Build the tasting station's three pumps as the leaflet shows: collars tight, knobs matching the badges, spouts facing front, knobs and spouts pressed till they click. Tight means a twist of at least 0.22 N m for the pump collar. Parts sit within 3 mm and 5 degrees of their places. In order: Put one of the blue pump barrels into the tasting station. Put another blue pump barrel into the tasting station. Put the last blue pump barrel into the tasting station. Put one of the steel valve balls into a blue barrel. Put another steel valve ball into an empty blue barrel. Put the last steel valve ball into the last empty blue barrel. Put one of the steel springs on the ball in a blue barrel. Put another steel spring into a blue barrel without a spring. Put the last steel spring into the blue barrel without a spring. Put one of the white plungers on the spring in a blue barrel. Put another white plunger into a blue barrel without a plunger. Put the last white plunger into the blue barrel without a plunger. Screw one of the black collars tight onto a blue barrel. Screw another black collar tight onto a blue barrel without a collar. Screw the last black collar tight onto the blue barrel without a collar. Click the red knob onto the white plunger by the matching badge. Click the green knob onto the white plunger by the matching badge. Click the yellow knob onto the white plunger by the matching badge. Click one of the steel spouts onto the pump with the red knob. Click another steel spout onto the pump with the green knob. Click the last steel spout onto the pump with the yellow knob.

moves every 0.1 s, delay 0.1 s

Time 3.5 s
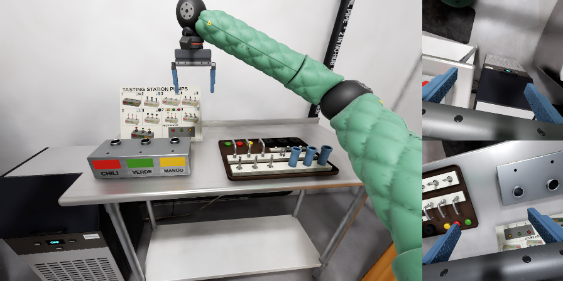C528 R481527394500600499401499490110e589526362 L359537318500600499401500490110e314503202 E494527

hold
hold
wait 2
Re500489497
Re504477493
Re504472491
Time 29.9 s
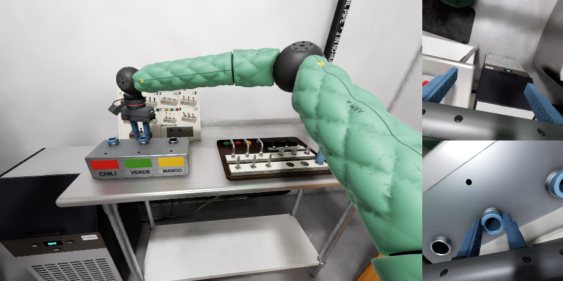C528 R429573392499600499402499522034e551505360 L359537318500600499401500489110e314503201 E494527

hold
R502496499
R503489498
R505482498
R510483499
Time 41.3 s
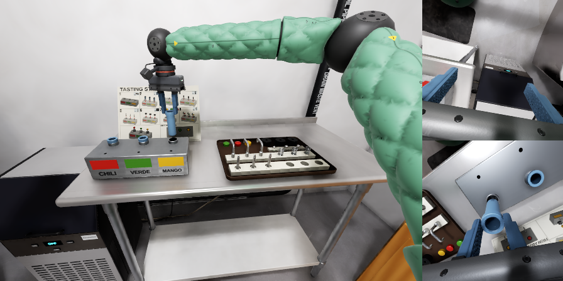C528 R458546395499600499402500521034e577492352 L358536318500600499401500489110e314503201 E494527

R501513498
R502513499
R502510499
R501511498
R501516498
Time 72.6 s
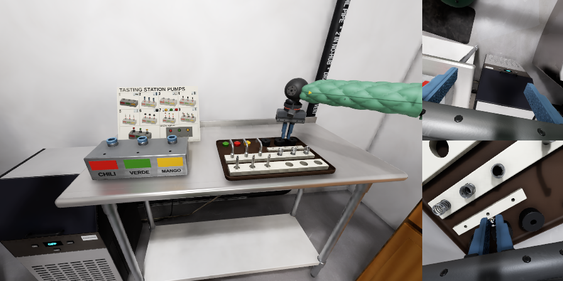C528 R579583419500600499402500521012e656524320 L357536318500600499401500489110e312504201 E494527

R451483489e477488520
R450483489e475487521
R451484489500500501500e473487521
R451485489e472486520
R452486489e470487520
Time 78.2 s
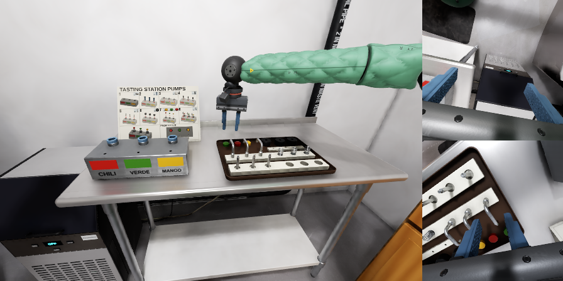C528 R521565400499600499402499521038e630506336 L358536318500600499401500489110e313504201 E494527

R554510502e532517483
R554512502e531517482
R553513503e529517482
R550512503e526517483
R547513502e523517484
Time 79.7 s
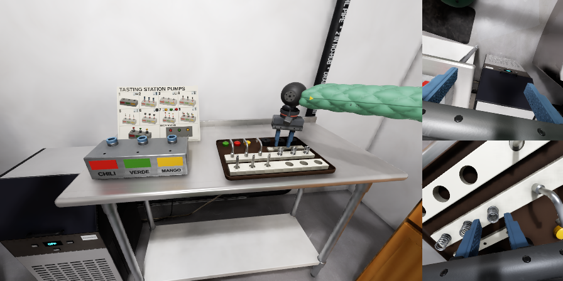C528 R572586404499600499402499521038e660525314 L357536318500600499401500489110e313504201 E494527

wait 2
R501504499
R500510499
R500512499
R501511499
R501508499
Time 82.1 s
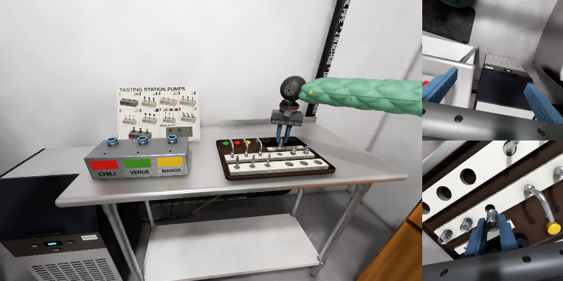C528 R569579403499600499402499521019e659523315 L357536318500600499401500489110e313504201 E494527

R473477497e482484515
R467478496e479482517
R460479496e474483521
R455481495e471484523
R451483495e467483525
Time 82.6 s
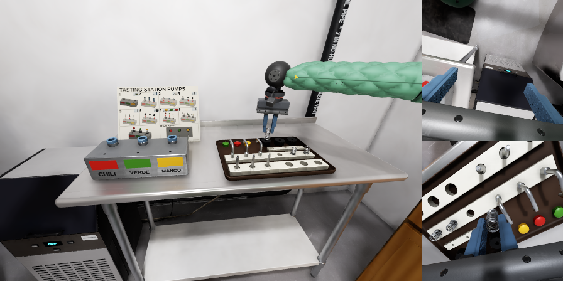C528 R549566402499600499402500521019e647512324 L357536318500600499401500489110e313504201 E494527

R450484495e465484525
R451486495e465486524
R450487495e462486524
R450489495e461487523
R449491494e459489523
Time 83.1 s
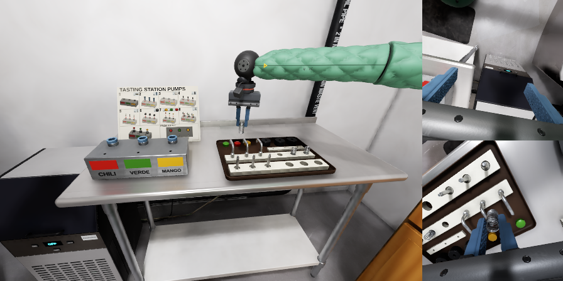C528 R523560400500600499402500521019e633505333 L358537318500600499401500489110e313504201 E494527

R449493494e458491523
R449494495e456490521
R450494495
R449493495
R449494495e452494518
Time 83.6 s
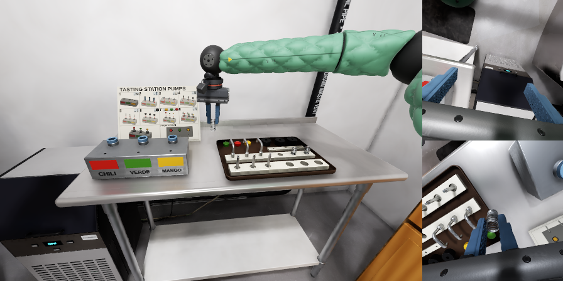C528 R492556397500600499402500521019e606497345 L358536318500600499401500489110e313503201 E494527

R449495495e451494516
R449496495e450497516
R450497495e450499514
R448498495e448500513
R450498495e448501511
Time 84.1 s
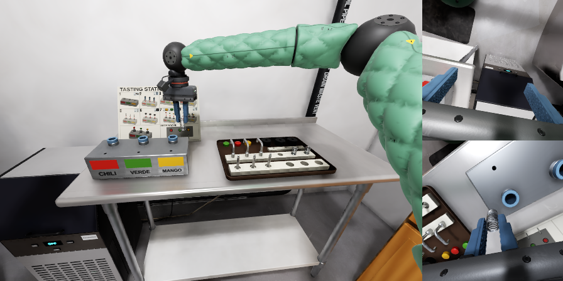C528 R466555395500600499402500521019e586494351 L358536318500600499401500489110e314503201 E494527

R449499494e447502510
R449499494e446504508
R449500494e445506507
R449501494e445508505
R450502494e445509503
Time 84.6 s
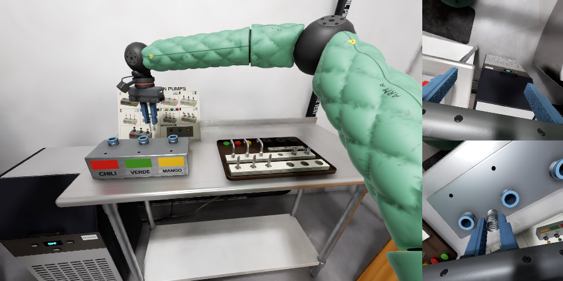C528 R437556392500600499402500521019e560493354 L359537318500600499401500489110e314503201 E494527

R452503495e446511501
R457503496
R461504495
R468504496
R473504497
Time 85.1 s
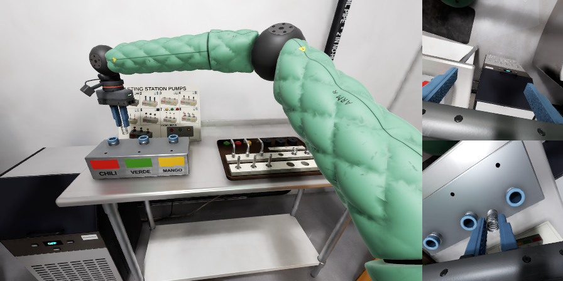C528 R412558390499600499402500521019e535497354 L359536318500600499401500489110e315502201 E494527

R479503498
R483502498
R489501498
R494500498
R498499498
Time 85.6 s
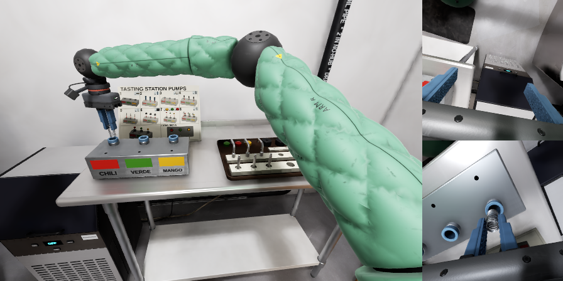C528 R401560389499600499402500521019e523500353 L359536318500600499401500489110e315502201 E494527

Re489503498
hold
hold
R501502499
R501505499
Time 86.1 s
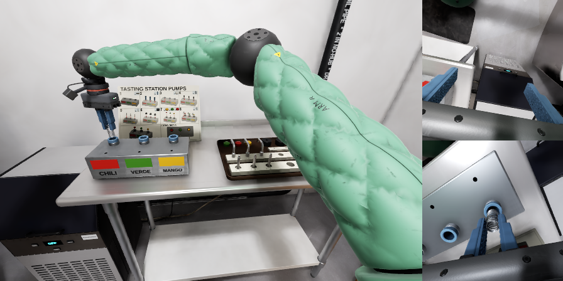C528 R401561389499600499402499521019e522500353 L359536318500600499401500489110e315502201 E494527

R501507499
R501507499
R501510499
R501512499
R501511498
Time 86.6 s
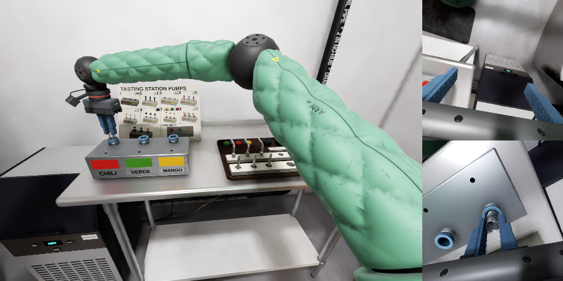C528 R401566389499600499402499521019e522502353 L359536318500600499401500489110e315502201 E494527

R501508498
R501503499
hold
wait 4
R502498498
hold
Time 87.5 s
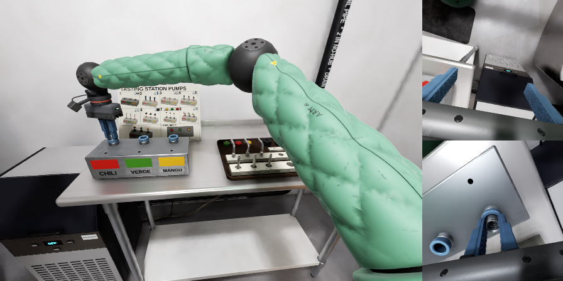C528 R401569389499600499402499521019e522504354 L359536318500600499401500489110e315502201 E494527

hold
R501498499
hold
R501498499500500500519
hold
hold
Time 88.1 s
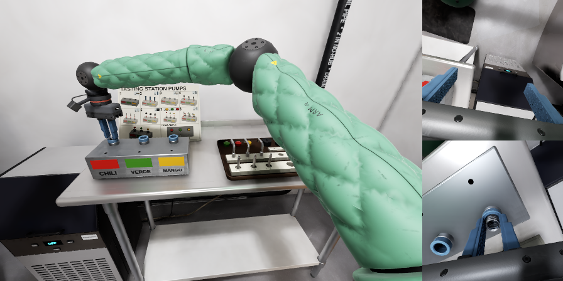C528 R401569389499600499402500521034e522503354 L359536318500600499401500489110e315502201 E494527

hold
R503495499
R506488499
R511485500
R517488501
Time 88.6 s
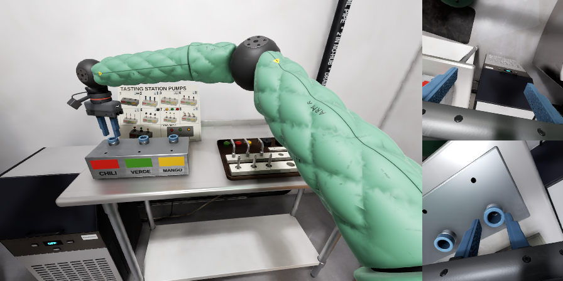C528 R402566389499600499402499521038e524502354 L359536318500600499401500489110e315502201 E494527

R525492502
R532493502e521496503
R539494502
R544494502
R550495503
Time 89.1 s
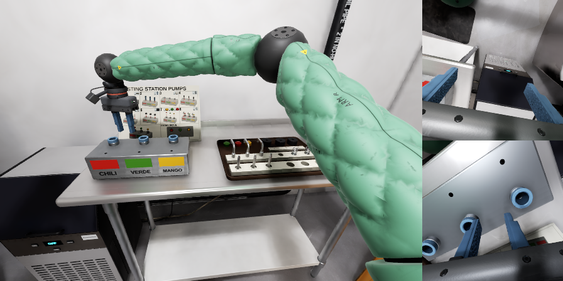C528 R418563391499600499402499521038e538498355 L359536318500600499401500489110e315502201 E494527

R553497504500500500500e542499503
R555498504e542499501
R554498504e542501500
R555498504e542504499
R555498504e542504497
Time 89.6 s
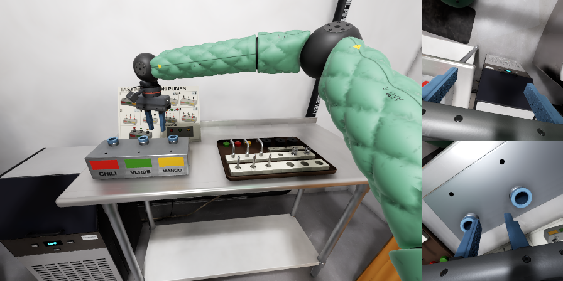C528 R447563393499600500402499521038e565496355 L359537318500600499401500489110e314503201 E494527

R555499503e542505496
R554500502e541506495
R554501502e540507493
R556502504e542508491
R555502504e541510491
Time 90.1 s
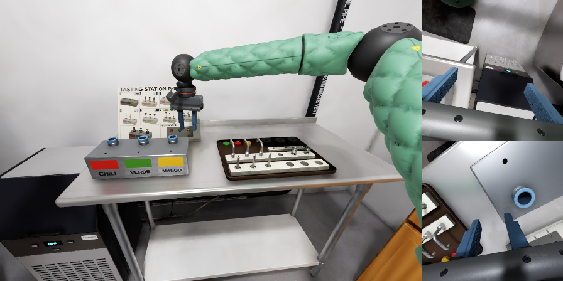C528 R477563396499600499402499521038e592497351 L358536318500600499401500489110e314503201 E494527

R554502503e539510490
R554503503e538511488
R553503503e536511487
R555504503e537513486
R554505503e535513485
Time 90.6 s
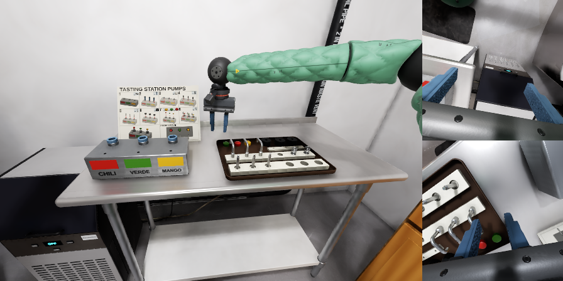C528 R509566398499600499402499521038e621503340 L358536318500600499401500489110e313504201 E494527

R554506504e534514484
R554506504e534515483
R554507503e532515483
R555508503e531516482
R554508504e529516481
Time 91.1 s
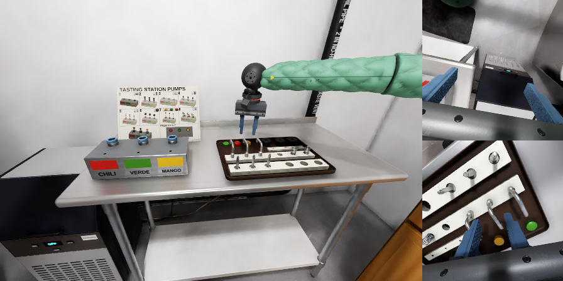C528 R536570401499600499402499521038e638509331 L358537318500600499401500489110e313504201 E494527

R553509504e527516481
R552509503e525517482
R551511503e524517482
R549513503e521516483
R547513502e519515483
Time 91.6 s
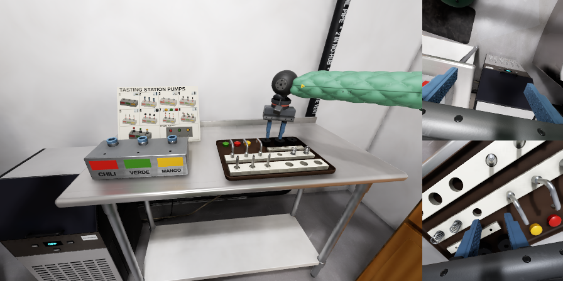C528 R564576403499600499402499521038e655518319 L357537318500600499401500489110e313504201 E494527

R539511502
R534511502
R528511501
R523510500
R517508500
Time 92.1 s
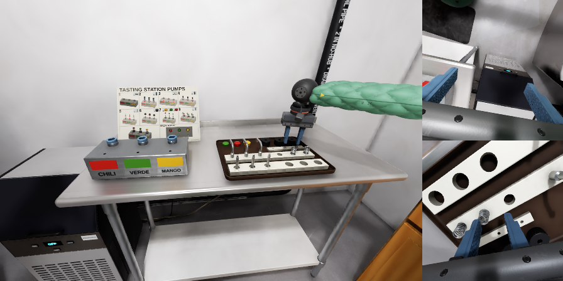C528 R583583405499600499402499521038e664526310 L357536318500600499401500489110e312504201 E494527

R511505500
R506502500
hold
R501499499
hold
hold
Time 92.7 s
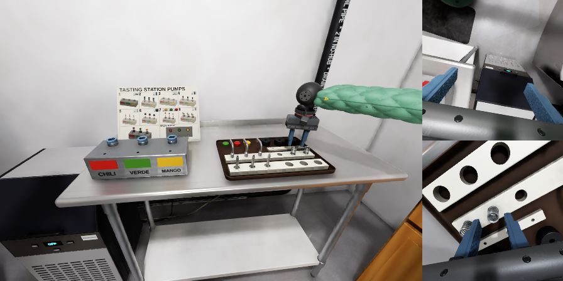C528 R587586405499600499402499521038e666528307 L357536318500600499401500489110e312504201 E494527

hold
hold
R499499499
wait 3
R501504500e497498504
R501510500
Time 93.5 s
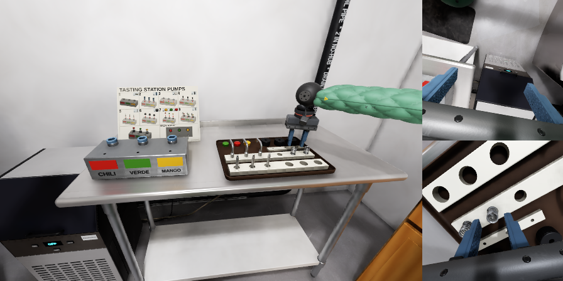C528 R587586405499600499402499521038e666528308 L357536318500600499401500489110e312504201 E494527

R501512499
R501512499
R501509500
R500505500
R500501499
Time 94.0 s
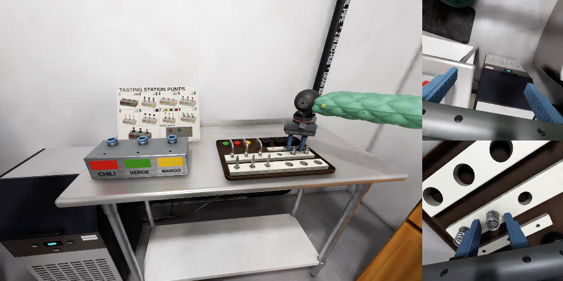C528 R587593406499600499402499521038e666530308 L357536318500600499401500489110e312504201 E494527

hold
hold
hold
R500499499500500500462
hold
hold
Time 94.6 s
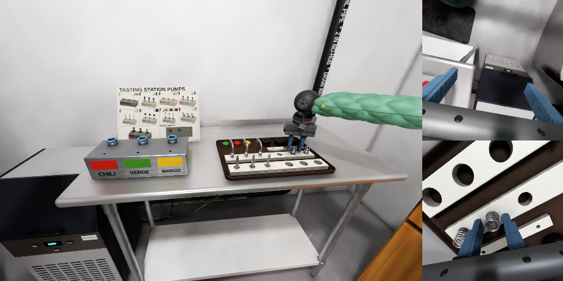C528 R587593406499600499402499521022e666530308 L357536318500600499401500489110e312504201 E494527

R501499499
R501497499
R501486499
R500475499
R497474498e494488504
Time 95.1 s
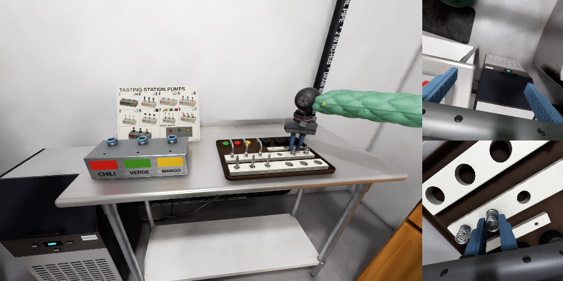C528 R587589406499600499402499521019e666529308 L357536318500600499401500489110e312504201 E494527

R493480498
R486483498
R480484498
R473483497
R466483496
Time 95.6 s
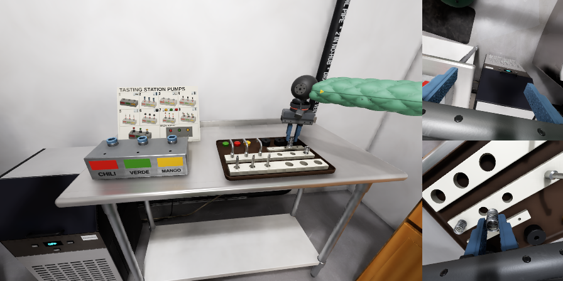C528 R580579405499600499402500521019e663524310 L357536318500600499401500489110e312504201 E494527

R459482495e478483521
R455481495e475482523
R453481495e473482524
R451482495e470482525
R451484495e469484525
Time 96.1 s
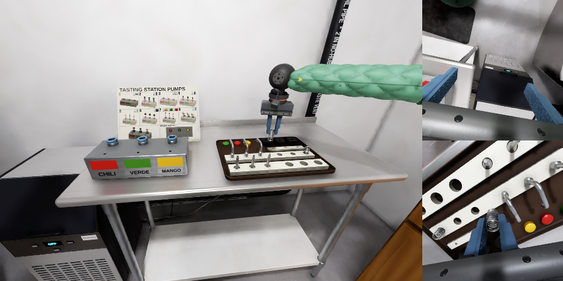C528 R556569403500600499402500521019e652515320 L357537318500600499401500489110e313504201 E494527

R451486496e467485525
R451487496e465485525
R450487495e464486524
R450488494e463487523
R450489494e461488523
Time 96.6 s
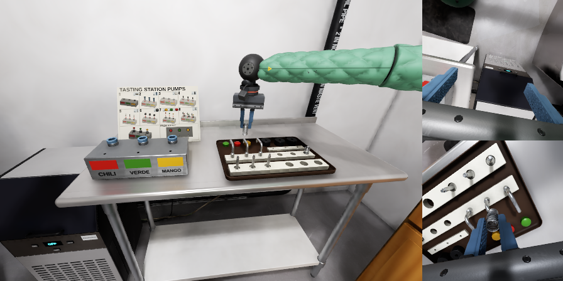C528 R524562400500600499402500521019e631504334 L358537318500600499401500489110e313504201 E494527

R451490495e460489522
R450491495e458490521
R450492495e457491520
R449492495e454492520
R451493495e455494519
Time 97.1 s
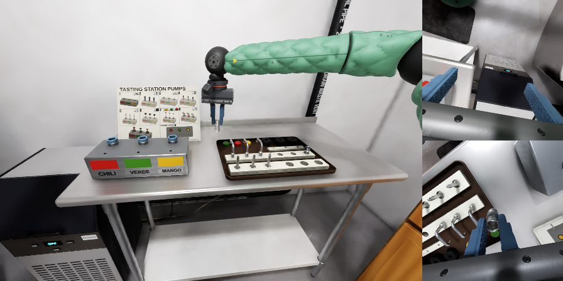C528 R499558398500600499402500521019e614498342 L358536318500600499401500489110e313503201 E494527

R451494495e454495517
R450495494e452496516
R448496494e450497515
R449498495e450499514
R450500495e450502513
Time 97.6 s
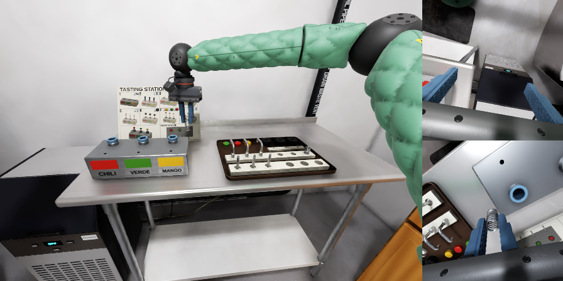C528 R470556396500600499402500521019e590493350 L358537318500600499401500489110e314503201 E494527

R451501494e450503511
R453502494e451504509
R457503494e454506508
R462503495e458507507
R468503496e462507506
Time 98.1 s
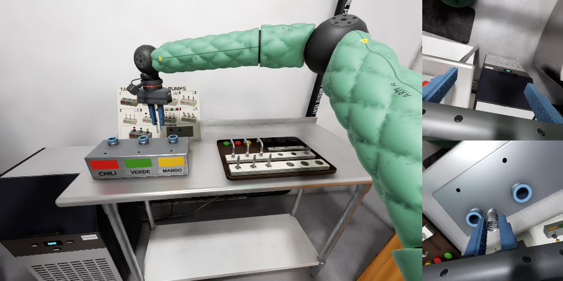C528 R444558393500600499402500521019e566493354 L359536318500600499401500489110e314503201 E494527

R473503497
R478503497
R484503498
R490502499
R494501498
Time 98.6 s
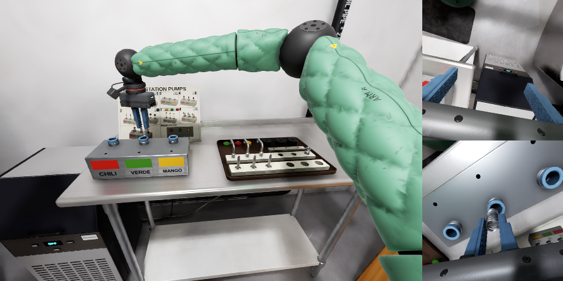C528 R431560392499600499402500521019e552495355 L359537318500600499401500489110e314503201 E494527

R497499498
hold
hold
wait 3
R503498499
hold
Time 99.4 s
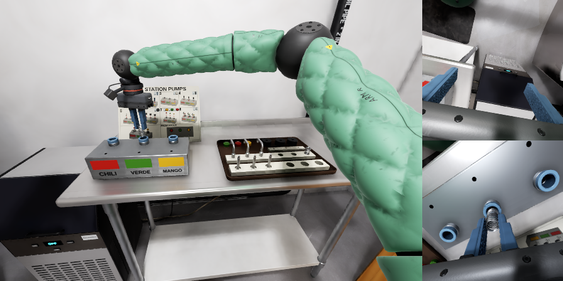C528 R429561392499600499402500521019e550496355 L359537318500600499401500489110e314503201 E494527

hold
hold
R501502499
R501505499
R501507499
R501507499
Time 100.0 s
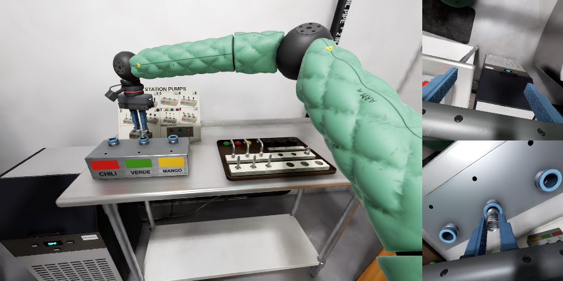C528 R430562392499600499402500521019e550497356 L359537318500600499401500489110e314503201 E494527

R502510499
R502513499e493508503
R501511499
R501507499
R501503499
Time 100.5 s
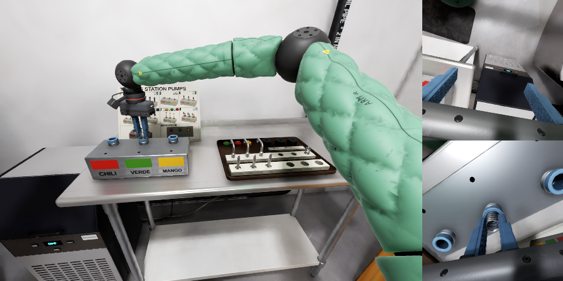C528 R430568392499600499402500521019e550498357 L359537318500600499401500489110e314503201 E494527

hold
hold
R501498499500500500518
hold
hold
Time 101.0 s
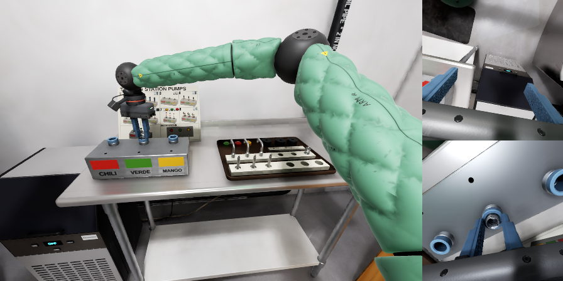C528 R429569392499600499402500521037e550499357 L359537318500600499401500489110e314503201 E494527

hold
R502498499
R504492500
R507486500
R513487500
R520492500
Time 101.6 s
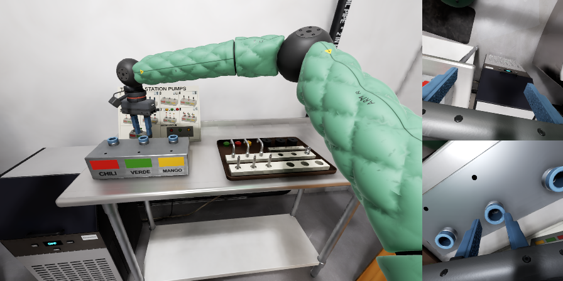C528 R431566392499600499402500521037e552498356 L359537318500600499401500489110e314503201 E494527

R528495501
R534496501e523500500
R541496502e530499498
R546496503e535502498
R552498504e540505497
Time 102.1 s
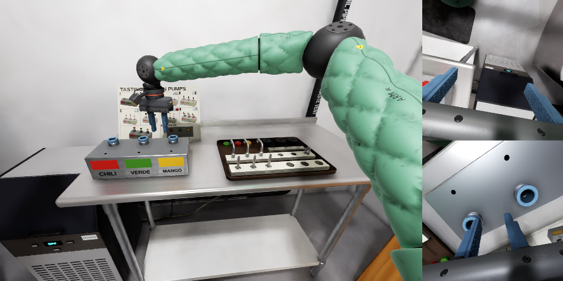C528 R452564394499600499402499521037e572496355 L359537318500600499401500489110e314503201 E494527

R554500503500500500500e541506496
R555500503e542506494
R555500503e541507493
R553501503e539508492
R554502504e540509490
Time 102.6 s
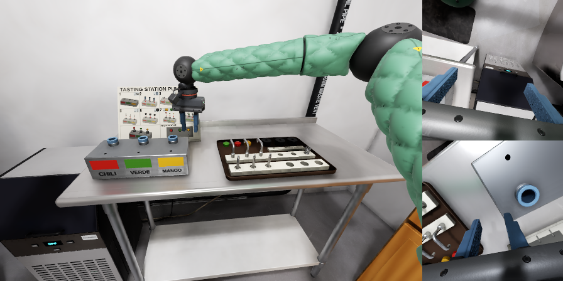C528 R478565396499600499402499521037e593497351 L358536318500600499401500489110e314503201 E494527

R555502503e539510489
R555503503e538511488
R556503503e539512486
R555504503e538513485
R554505503e535513485
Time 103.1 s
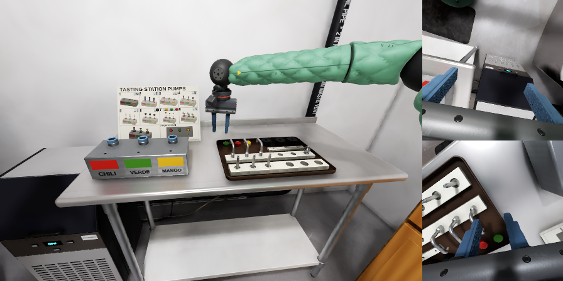C528 R511567399499600499402499521037e622503340 L358536318500600499401500489110e313503201 E494527

R554505504e533513484
R554505504e532514483
R553505503e531515483
R553505503e530515482
R554506503e529515481
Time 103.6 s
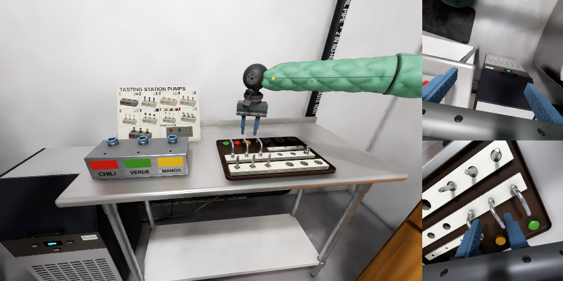C528 R537571401499600499402499521037e639509331 L358536318500600499401500489110e313504201 E494527

R554507503e527516481
R553508503e525516481
R553509503e523516481
R552509504e521515482
R551509504e520517483
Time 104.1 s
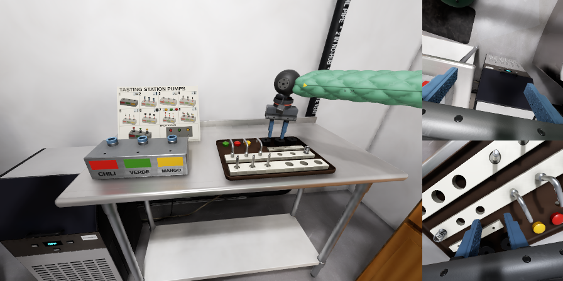C528 R566575404499600499402499521037e655517317 L357536318500600499401500489110e313504201 E494527

R550510503e518516483
R548510503e516514484
R541509503e512512488
R536509502e509511491
R530509501e507509492
